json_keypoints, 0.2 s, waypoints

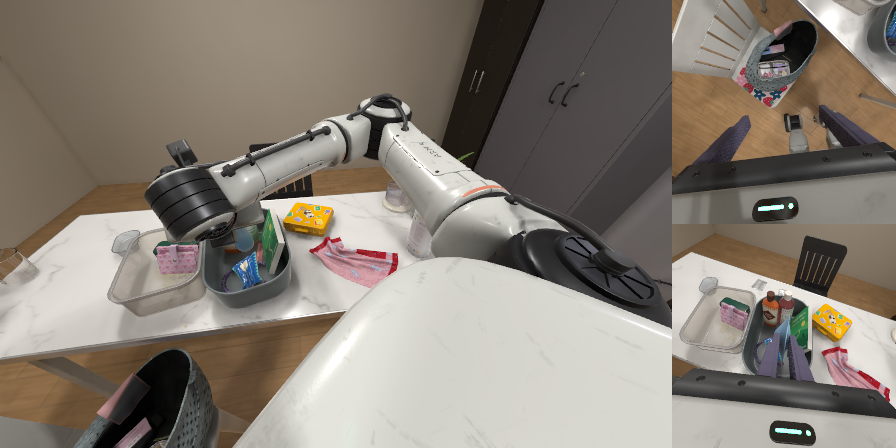R 518 -236 1010, 64 -39 -66, -51 -86 1, 16. L 420 170 1043, 0 0 -100, 0 -100 0, 128. Camera 121 -68 1311, 46 -62 -63, -80 -59 0
{"right": {"points": [441.1, -188.7, 1089.4, 527.3, -220.1, 1009.9, 508.7, -251.0, 1010.2]}, "left": {"points": [420.2, 170.2, 1162.7, 420.5, 96.2, 1042.6, 420.2, 244.2, 1042.7]}}

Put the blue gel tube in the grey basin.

{"right": {"points": [470.3, -193.5, 1069.4, 559.2, -234.1, 999.1, 548.9, -251.7, 999.1]}, "left": {"points": [420.1, 169.9, 1162.6, 420.3, 95.8, 1042.6, 420.1, 243.8, 1042.6]}}
